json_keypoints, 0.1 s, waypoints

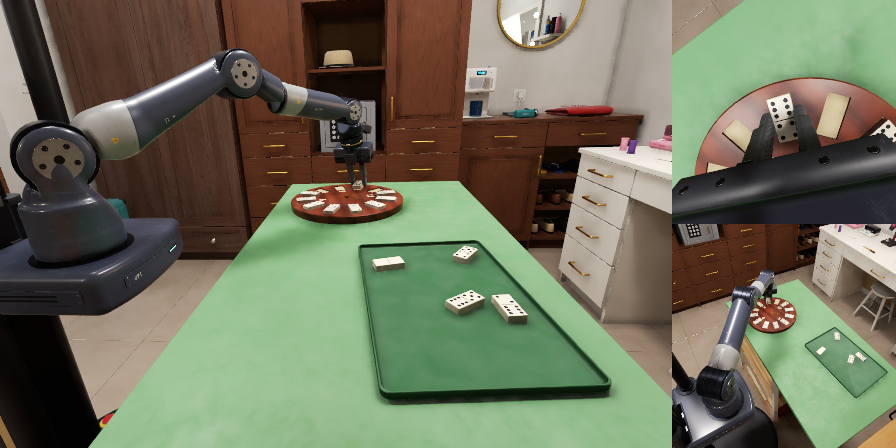R 557 536 44, 13 26 -96, 96 -28 6, 26. Base. Camera 583 -564 316, -9 93 -35, 100 8 -4
{"arm": {"points": [541.8, 504.9, 158.8, 535.5, 542.1, 42.6, 579.5, 529.3, 45.2]}, "base": [0.0, 0.0, 0.000]}

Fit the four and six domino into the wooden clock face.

{"arm": {"points": [542.5, 503.4, 155.1, 538.2, 538.5, 39.0, 572.9, 528.5, 40.3]}, "base": [-0.1, -0.1, 0.000]}
